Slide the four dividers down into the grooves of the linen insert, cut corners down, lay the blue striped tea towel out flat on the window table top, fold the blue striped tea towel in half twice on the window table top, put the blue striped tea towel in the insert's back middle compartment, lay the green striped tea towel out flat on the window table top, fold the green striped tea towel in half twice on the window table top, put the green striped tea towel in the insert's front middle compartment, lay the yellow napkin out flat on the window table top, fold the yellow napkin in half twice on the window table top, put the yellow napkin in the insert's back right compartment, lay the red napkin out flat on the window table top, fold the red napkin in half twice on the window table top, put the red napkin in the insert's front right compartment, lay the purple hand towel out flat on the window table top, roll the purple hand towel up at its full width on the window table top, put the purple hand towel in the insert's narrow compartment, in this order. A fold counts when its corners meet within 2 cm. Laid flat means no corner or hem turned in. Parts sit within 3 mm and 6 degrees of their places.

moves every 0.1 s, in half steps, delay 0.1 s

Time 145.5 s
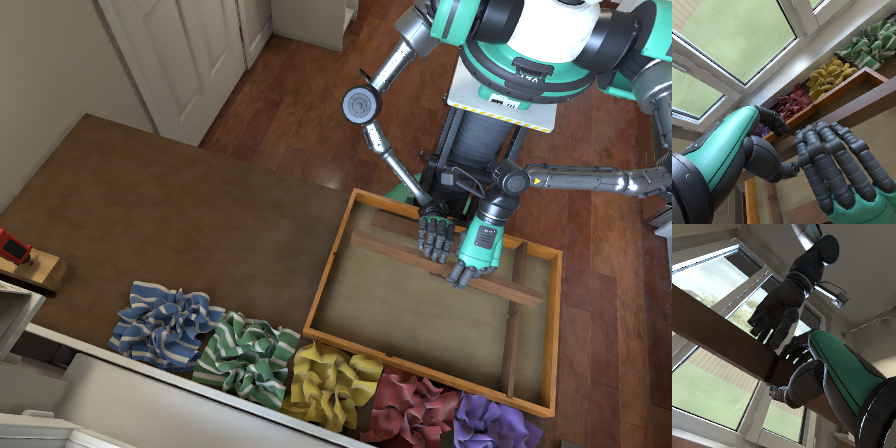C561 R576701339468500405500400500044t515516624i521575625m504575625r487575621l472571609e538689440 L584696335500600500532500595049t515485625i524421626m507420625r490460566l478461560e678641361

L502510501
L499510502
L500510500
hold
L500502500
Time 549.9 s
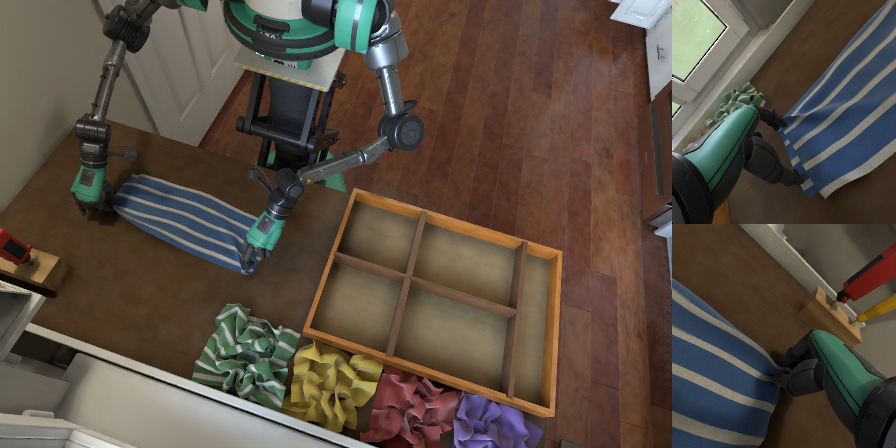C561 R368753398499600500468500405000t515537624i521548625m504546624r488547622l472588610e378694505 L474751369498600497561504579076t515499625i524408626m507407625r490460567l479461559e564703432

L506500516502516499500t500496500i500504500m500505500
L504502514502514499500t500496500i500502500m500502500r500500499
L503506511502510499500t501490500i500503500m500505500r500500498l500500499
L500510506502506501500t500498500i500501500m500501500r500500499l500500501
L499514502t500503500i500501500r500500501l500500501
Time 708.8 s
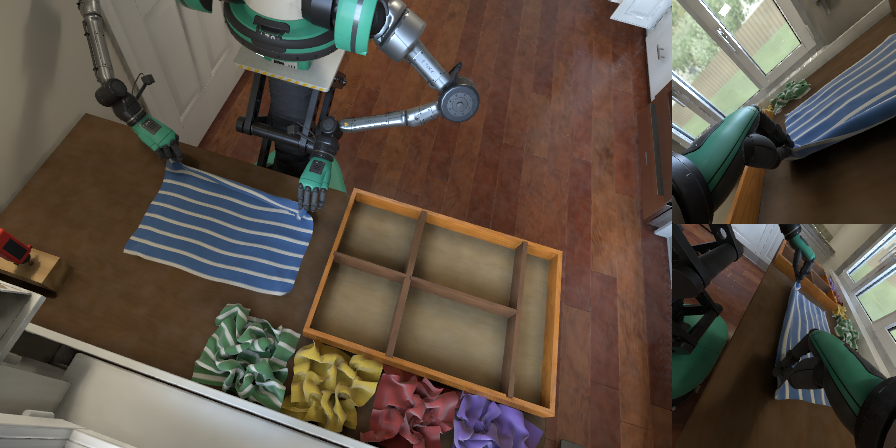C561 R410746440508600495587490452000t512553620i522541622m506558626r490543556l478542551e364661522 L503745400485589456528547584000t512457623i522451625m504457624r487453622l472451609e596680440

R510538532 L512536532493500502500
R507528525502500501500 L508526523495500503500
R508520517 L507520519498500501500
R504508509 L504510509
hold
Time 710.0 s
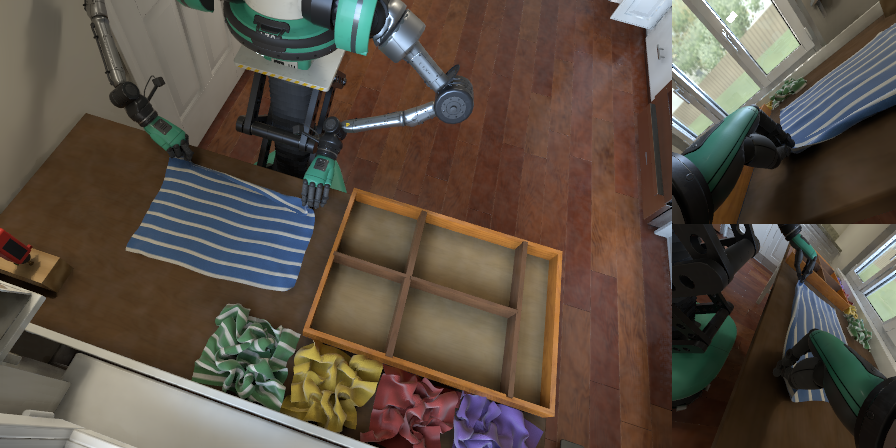C561 R412753446508600496588491453000t512553620i522542622m506559625r490542557l478542552e364662524 L504751406484586452528550582000t512456623i523449626m504453624r487448622l470446611e595683442

Rt504463505i502527503m501520501 Lt502532501i498475499m501477500r501481498l502482499
Rt501481500i499513499m500511500r500500504l500499503 Lt500516500i499487498m501489499l502490498
Rt500493500m500503500 Lt500509499i499495499l502494498
Rt499499500 Lt500508500i500499500
Lt500508500
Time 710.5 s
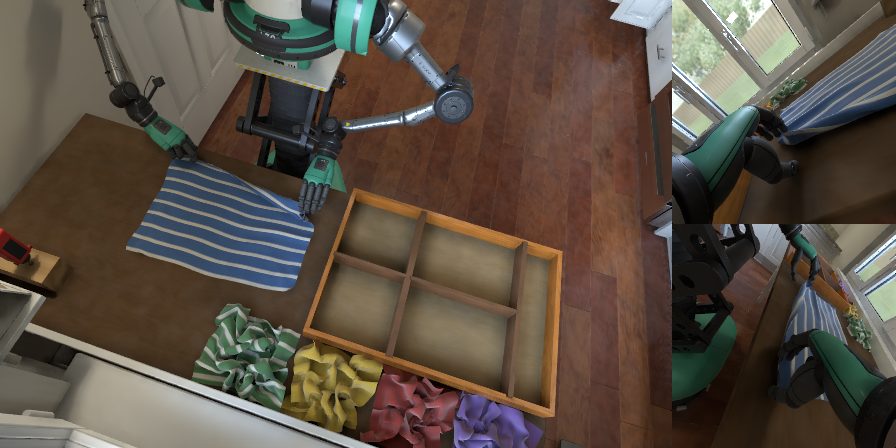C561 R412753446508600496588491453051t515514624i524578625m506580625r490540566l478539559e364662524 L504751405484586452528550582051t515484624i521418625m504418625r487418622l472417609e595683442

Lt499509501
Lt499509501
Lt499510501
R500498500 L503502503
R501494502 L507498506t500511500
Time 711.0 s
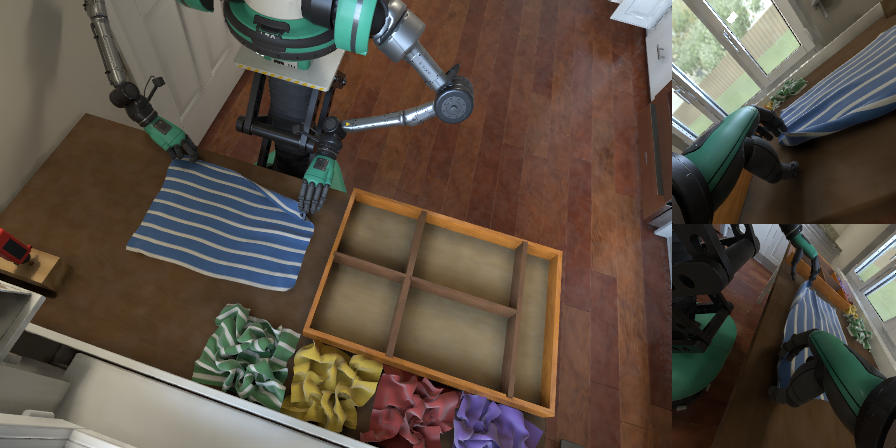C561 R412753446508600496588491453050t515514625i524579625m506580625r490540566l478539559e364662524 L504751405484586452528551582053t515486624i521418625m504417625r487418622l473415609e595683442

R499486502498502499500 L512496510
R498478501498506499500 L514492508501504498500t499509500
R496472499500510500500 L515488504501508498500
R495472496500510500500 L515486500498512499500t499502500
R495472496500510500500 L513484498499512502500t500495500
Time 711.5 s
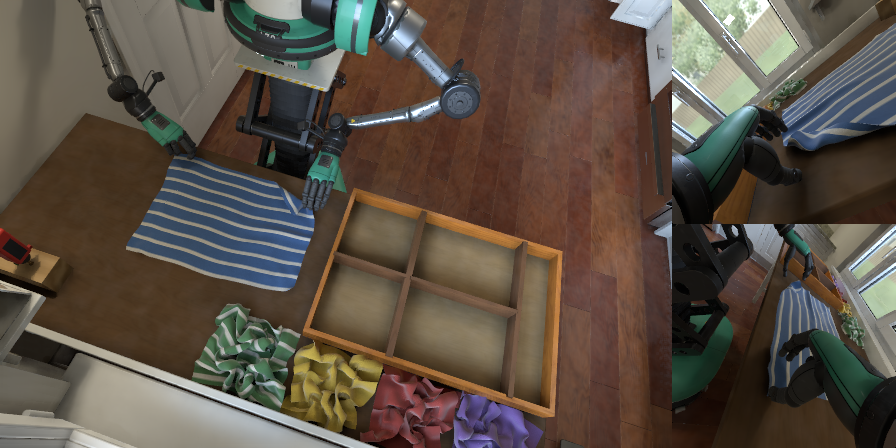C561 R411748446508600495585491449050t515514625i524579625m506580625r490540566l478539559e363655523 L507749407483587453531550581064t515496625i521418625m504417625r487418622l473415609e597679442

R494470498500512500500 L513484498500512500500t500493500
R494470498500512500500 L515484498500510500500
R494470498500510500500 L516486496500510500500t500497500
R494474498500510500500 L513486498500510500500
R494480498500508500500 L509490498500508500500
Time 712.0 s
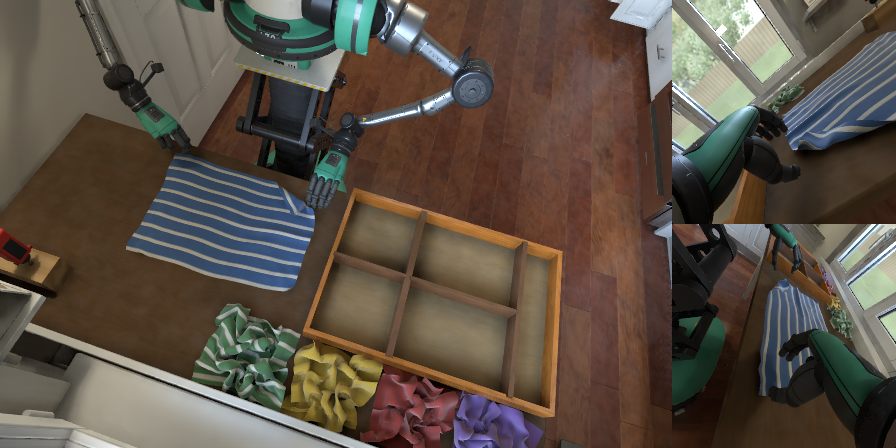C561 R409740445507600494579491440050t515514625i524579625m506580625r490540566l478539559e362640520 L511744406478587455540550577057t515490625i521418625m504417625r487418622l473415609e602668442

R494488498 L504494499500506500500
R498494499500502500500
hold
hold
hold
L493500496505502497500t500495500i500506500m500506500r500506500l500507500
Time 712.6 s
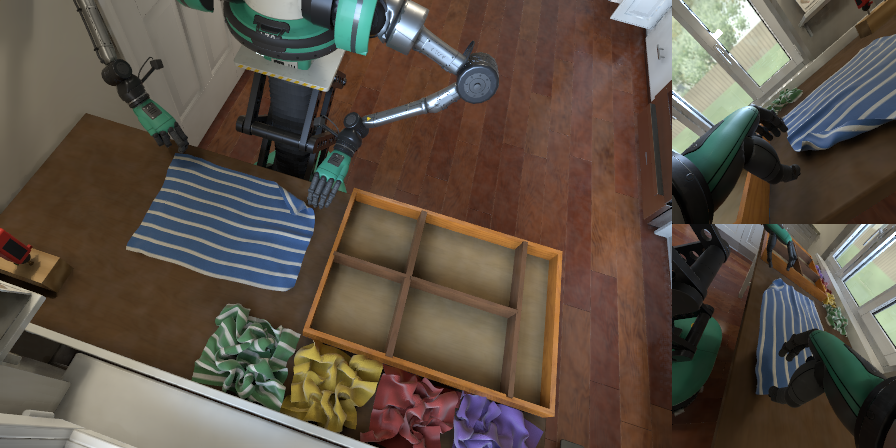C561 R409738445507600494578491438050t515514625i524579625m506580625r490540566l478539559e362637520 L512744406477587456542550576057t515489625i521418625m504417625r487418622l473415609e603666442

L486498492508504494500t500490500i500511500m500511500r500511500l500512500
L477498487512506493500t500489500i500512500m500512500r500512500l500513500
L469498485517510490500t500489500i500512500m500512500r500513500l500513500
L462498481520512487500t500489500i500506500r500506500l500505500
L458496478523512484500t500494500i500506500m500506500r500506499l500505500
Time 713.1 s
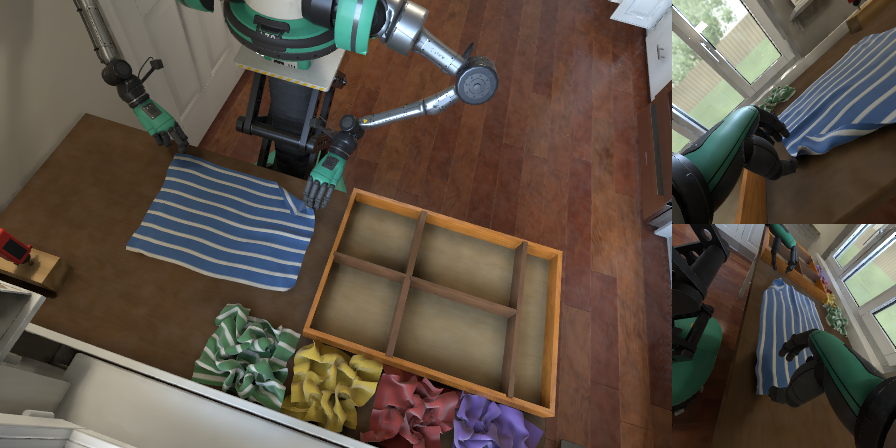C561 R409738445507600494578491438050t515514625i524579625m506580625r490540566l478539559e362637520 L507744404480591464548541578032t515478625i521431626m504431626r487432622l473430609e602666441

L455496475525514484500t500495500m500504500
L453496474525514484500t500496498i500503499m500502499r500502500
L455500477525514484500t501489497i500506498m500503499
L455502477523514484500t500499500i500501500m501500500
L456508473524512482500i500499501m500500501
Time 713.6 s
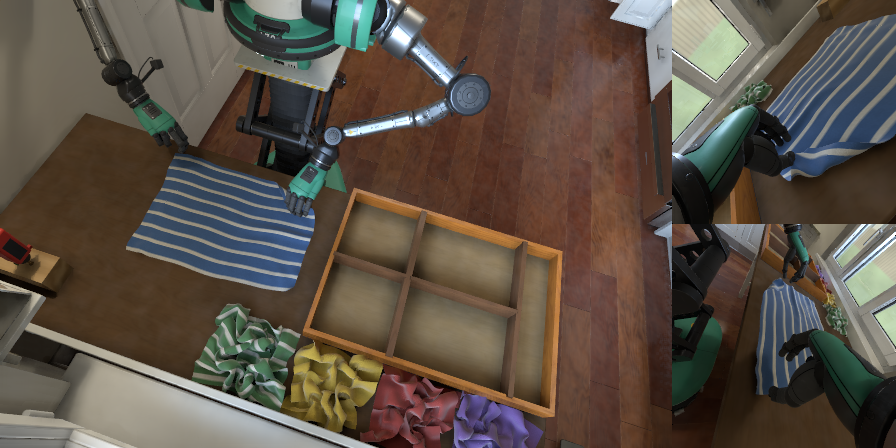C561 R409738445507600494578491438050t515514625i524579625m506580625r490540566l478539559e362637520 L496744399490599487561517577013t515467623i521439625m504438625r487437622l472435609e596671433

L458516473522512481500
L470528481516508486500i500499500
L484536489510504493500e471514477
L504534507
L519526522
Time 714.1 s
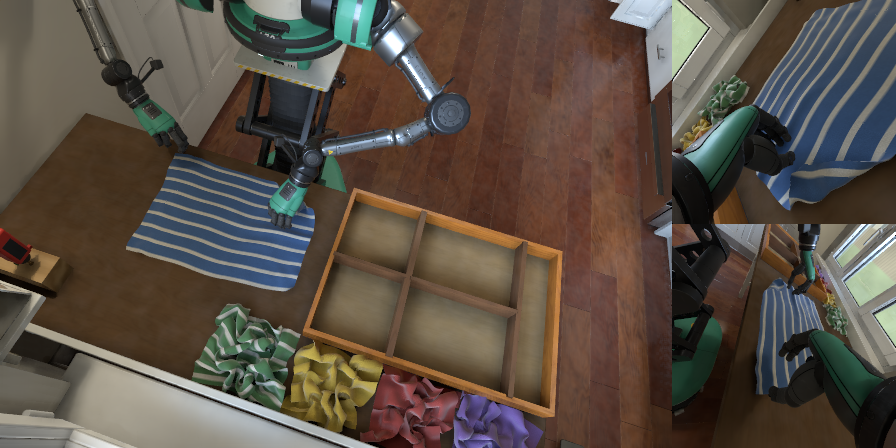C561 R409738445507600494578491438050t515514625i524579625m506580625r490540566l478539559e362637520 L488750394503600503568496573015t515468624i521438625m504438626r487437622l472435609e585677423

L530514533
L531504538
L535500539
L537500539
L537500539
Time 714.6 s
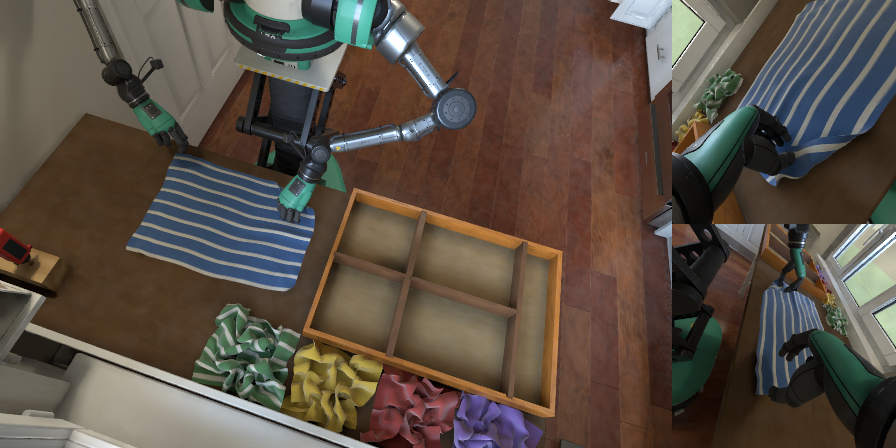C561 R409738445507600494578491438050t515514625i524579625m506580625r490540566l478539559e362637520 L494753401503600503568496573015t515468624i521438625m504438626r487437622l472435609e590675427

L533498538
L533500538
L535502539
L530502533
L523500527
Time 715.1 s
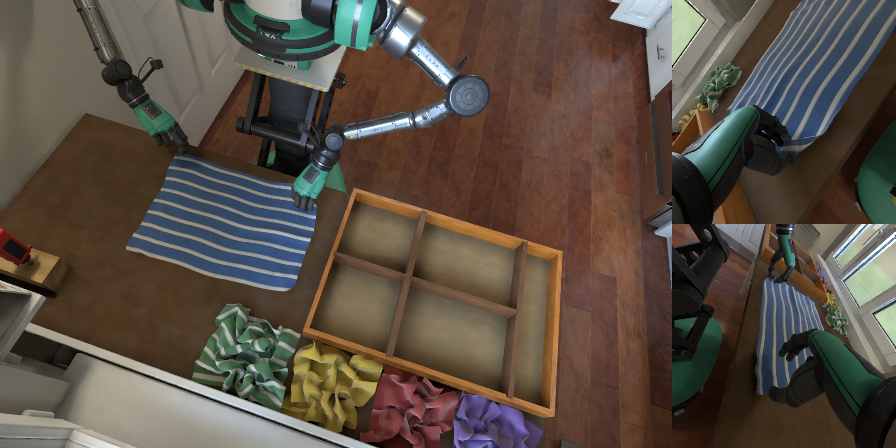C561 R409738445507600494578491438050t515514625i524579625m506580625r490540566l478539559e362637520 L503753411503600503568496573015t515468624i521438625m504438626r487437622l472435609e597669433

L517500519
L513502512
L508502509
L503500503
hold
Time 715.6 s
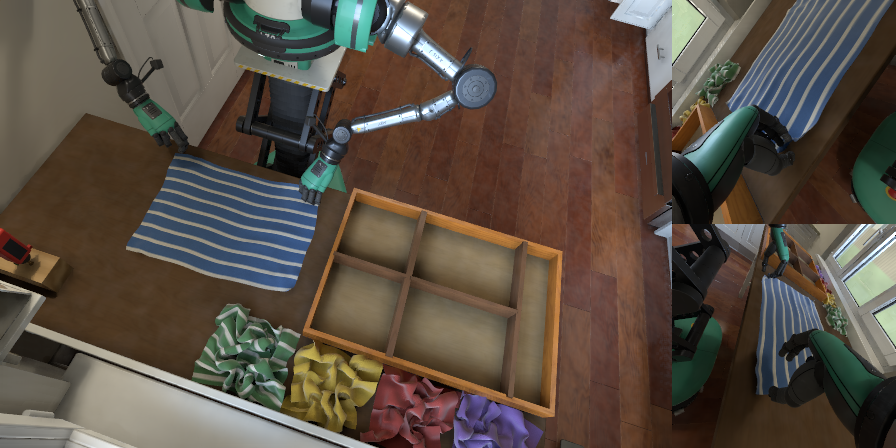C561 R409738445507600494578491438050t515514625i524579625m506580625r490540566l478539559e362637520 L508754416503600503568496573015t515468624i521438625m504438626r487437622l472435609e600666436

hold
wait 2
Re500506506
hold
Rt500504500i500497500m500497500e502510509 Lt500503500i500497500m500497499r500497500l500497500
R501500496502504501500t500505500i500498500m500498500 L504498501t500509500i500491500m500491499r500492500l500491500
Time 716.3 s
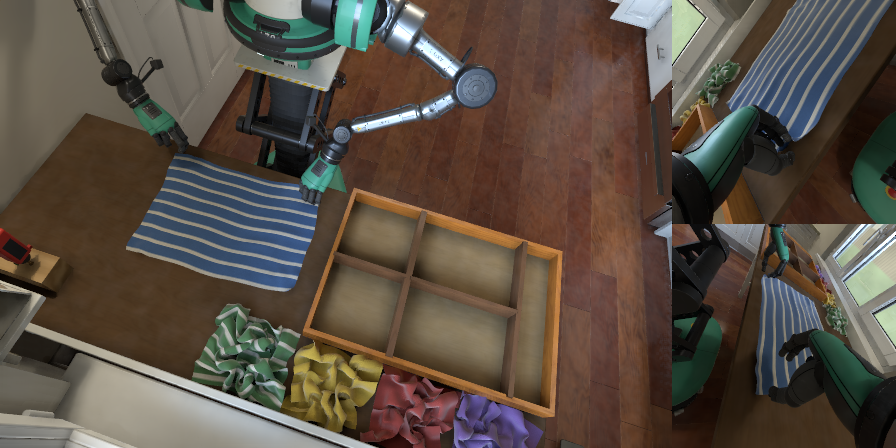C561 R409738445507600494578491438050t515514625i524579625m506580625r490540566l478539559e362638520 L508753416503600503568495573015t515468624i521438625m504438626r487437622l472435609e600666436

R501496488502510501500t501515498i499493500m500493499r500500498l501501498 L510494501500502500500t500513500i500487500m500487500r500490500l500488500
R499494483503518503500t500503500i500499500m500498500r500500501l501500500 L515490498t500510500r500491500
R496494476503522503500t501509498i500494499m500494499r500500499l500500499 L516488496l500495500
R495496465503526503500t500494500i501501500m500501500r500500501l500500501 L514480487498500499500
R492496456502530501500l500500501 L510474478498500501500
